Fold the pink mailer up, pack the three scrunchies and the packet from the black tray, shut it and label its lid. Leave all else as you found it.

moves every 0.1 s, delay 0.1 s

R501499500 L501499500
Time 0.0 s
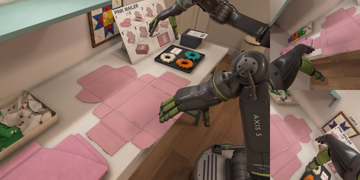C540 R527592461500600500405500532096t515488623i521606624m504606625r487607622l472604602e601580498 L529602346500600500595500468096t515512623i521394624m504394625r487393622l472396602e561602280

B500503497
B501512490
R501499500 L501499500 B503523480
B505535471
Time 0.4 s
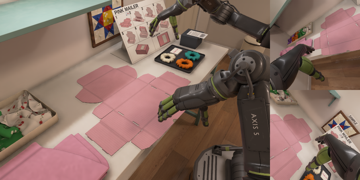C540 R528592461500600500406500533096t515488623i521606624m504606625r487607622l472604602e601580497 L528601346500600500594500466096t515512623i521394624m504394625r487393622l472396602e559602279

B507544462
B509552455
B510557451
B510560449
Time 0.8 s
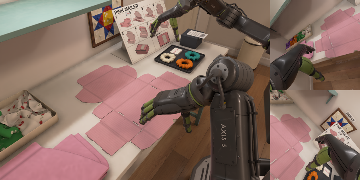C540 R527592456500600500410500544096t515488623i521606624m504606625r487607622l472604602e605580485 L514602342500600500590500456096t515512623i521394624m504394625r487393622l472396602e540602273

B510561448
B510559449
B509555453
B508549458
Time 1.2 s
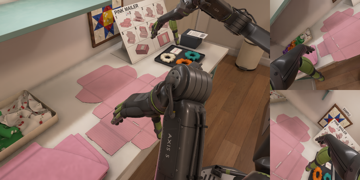C540 R527592450500600500418500558096t515488623i521606624m504606625r487607622l472604602e608580467 L496602339500600500582500442096t515512623i521394624m504394625r487393622l472396602e511602268

B506541465
B505530474
B503519483
hold
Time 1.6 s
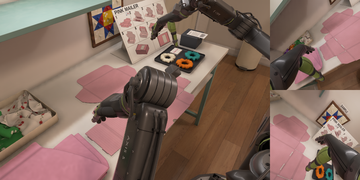C540 R526592447500600500424500565096t515488623i521606624m504606625r487607622l472604602e609580454 L485602339500600500576500435096t515512623i521394624m504394625r487393622l472396602e490602268

hold
hold
hold
hold
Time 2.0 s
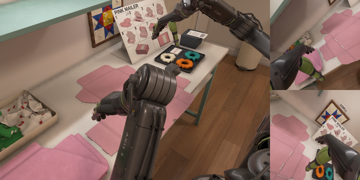C540 R527592448500600500425500566096t515488623i521606624m504606625r487607622l472604602e609580453 L484601340500600500575500434096t515512623i521394624m504394625r487393622l472396602e488602268

hold
hold
hold
hold
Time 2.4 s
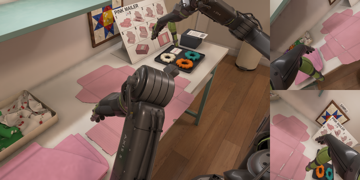C540 R526592447500600500425500566096t515488623i521606624m504606625r487607622l472604602e609580453 L484602340500600500575500434096t515512623i521394624m504394625r487393622l472396602e488602267

R501495500e500496500 L501495500e500496500
R501488500e500489500 L501488500e500489500
R501481500e500482500 L501480500e500482500
R501475500e499477500 L502475500e499478502
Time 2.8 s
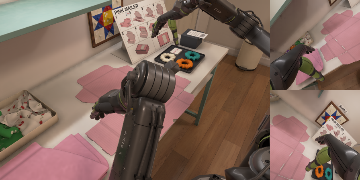C540 R526590447500600500425500566096t515488623i521606624m504606625r487607622l472604602e609578453 L484600340500600500575500434096t515512623i521394624m504394625r487393622l472396602e488600267

R501471500e499474499 L501471500e498475503
R502475500e499478499 L501475500e499478502
R502480499e500482500 L501480500e500482500
R501480499e500481500 L501480500e500481500
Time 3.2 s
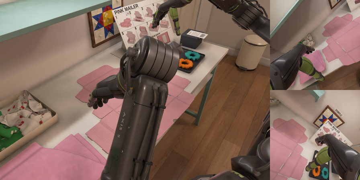C540 R526578447500600500425500566096t515488623i521606624m504606625r487607622l472604602e608568453 L484588340500600500575500434096t515512623i521394624m504394625r487393622l472396602e488590268

R501479500e500480500 L501479500e500481500
R502479500e500480500 L502479500e500480500
R502480500e500480500 L502479500e500480500
R501481500e500482500 L501481500e500481499
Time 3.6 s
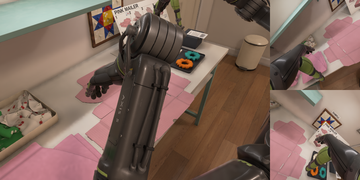C540 R526569447500600500425500566096t515488623i521606624m504606625r487607622l472604602e608559453 L484579340500600500575500434096t515512623i521394624m504394625r487393622l472396602e488582268

R501485500e500485501 L501485500e501484498
R501492500e501490501 L501491499e502490496
hold
R502500500
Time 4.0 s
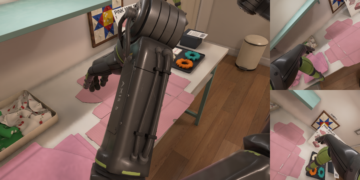C540 R526565447500600500425500566096t515488623i521606624m504606625r487607622l472604602e609552453 L484574340500600500575500434096t515512623i521394624m504394625r487393622l472396602e488575267

hold
hold
hold
R501499499
R499502497498500501500
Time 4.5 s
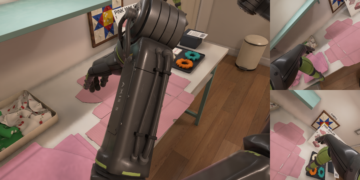C540 R526565447500600500425500566096t515488623i521606624m504606625r487607622l472604602e609553453 L484574340500600500575500434096t515512623i521394624m504394625r487393622l472396602e488575267

R497507493494501503500
R494511488490501504500
R492515484487502506500e501512502
R490519479484503507500
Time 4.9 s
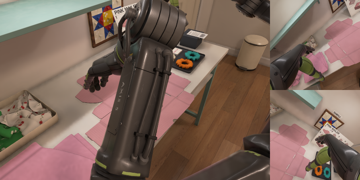C540 R524568444497600492425503566096t515488623i521606624m504606625r487607622l472604602e608555453 L484574340500600500575500434096t515512623i521394624m504394625r487393622l472396602e488575267

R490521475480504507500e503519502 L502499500
R490522470475505507500
R490521466471507507500e503525501
R491520462467508507500
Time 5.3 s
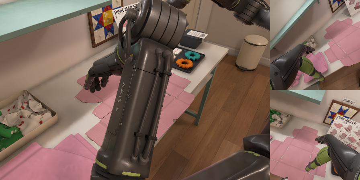C540 R518578430484590459429518568096t515488623i521606624m504606625r487607622l472604602e609564454 L484575340500600500575500434096t515512623i521394624m504394625r487393622l472396602e488575267

R494519460463510505500e508530500
R496515459458512503500
R498510460455514500500e511532498
R500507461451515497500
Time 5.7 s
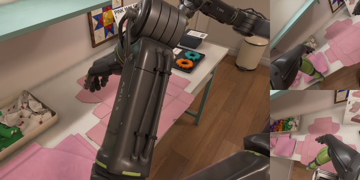C540 R514584411469552421438552559096t515488623i521606624m504606625r487607622l472604602e612576454 L484574340500600500575500434096t515512623i521394624m504394625r487393622l472396602e488575267

R503502466448516494500e515534494
R505499472445516490500
R506497479443516486500e520533491
R507497486441516483500
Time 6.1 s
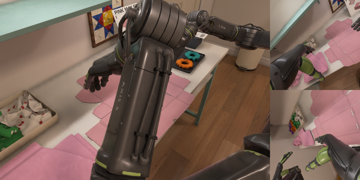C540 R514583396450488415456589514096t515488623i521606624m504606625r487607622l472604602e618591451 L484574340500600500575500434096t515512623i521394624m504394625r487393622l472396602e488575267

R508498493440515481500
R509501500439513479500
R510505507438512477500
R511509511438511476500
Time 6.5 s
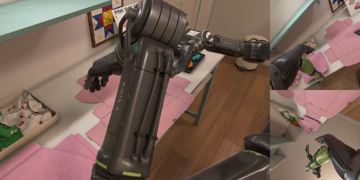C540 R516581396424448461477577440096t515488623i521606624m504606625r487607622l472604602e628605446 L484574340500600500575500434096t515512623i521394624m504394625r487393622l472396602e488575267

R512514513439510477500
R512519515440509477500
R514524515441508478500
R515526514443508480500
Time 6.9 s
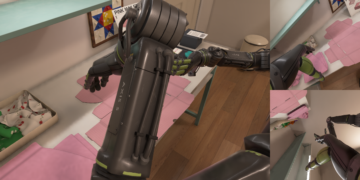C540 R520589405406470516481506402096t515488623i521606624m504606625r487607622l472604602e640613440 L484574340500600500575500434096t515512623i521394624m504394625r487393622l472396602e488575267

R517529512445508482500
R518530509449508483500e525514480
R518530507452508485500e523508485
R518528506456508487500
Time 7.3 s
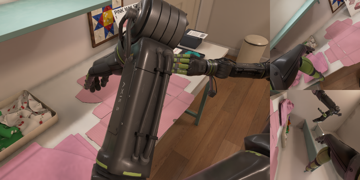C540 R527604410408518533462441428096t515488623i521606624m504606625r487607622l472604602e652620431 L484574340500600500575500434096t515512623i521394624m504394625r487393622l472396602e488575267

R518527504459508488500
R517526502464508489500e518503488
R516523501469508491500
R515519501474507493500e513500492
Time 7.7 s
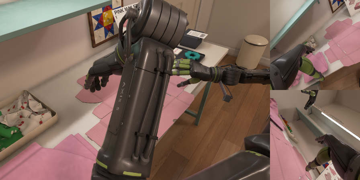C540 R534616411416548525446421471096t515488623i521606624m504606625r487607622l472604602e660622426 L484574340500600500575500434096t515512623i521394624m504394625r487393622l472396602e488575267

R513515499478506494500
R510512499483505495500
R507508499489504496500
R504504500494502498500
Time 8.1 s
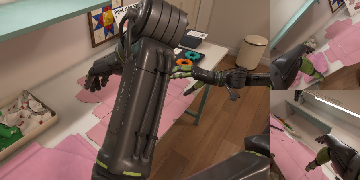C540 R540625411423563512437422506096t515488623i521606624m504606625r487607622l472604602e665622422 L484574340500600500575500434096t515512623i521394624m504394625r487393622l472396602e488575267

R502501500
hold
R500500500500500500500
hold
R501499499 L501500501t500499500r500501500
R505501493500500501500 L502503506500504500500e501498497
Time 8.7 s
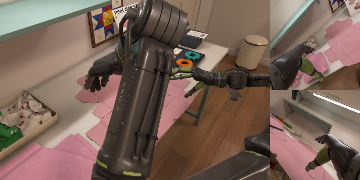C540 R540626410424564511436423509096t515488623i521606624m504606625r487607622l472604602e666623421 L484574340500600500575500434096t515512623i521394624m504394625r487393622l472396602e488575267

R510504486500500502500e510505483 L503508512500508500500t500498501i500502501m500502500r500502500l500501501e502496495
R513508479501500503500 L505513517500513500500t500499500r500501500e502496493
R514511476501500503500 L507518521500516500500t500499501i500502501m500503500r500502500l500502501
R510513481501500504500 L507521524501518500500e500508503
